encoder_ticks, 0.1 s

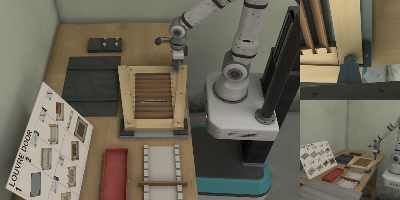R joints 13 -7 146 0 41 -16, 316 -57 43, 0 0 -100, 6 -100 0, 0. Torso joints 380. Base. Camera 374 1135 1175, 3 -66 -75, -100 -5 0
2192,1970,3706,2050,2514,1865,0,380,0,0,2048

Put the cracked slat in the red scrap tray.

2191,1963,3681,2063,2552,1857,15,380,0,0,2048
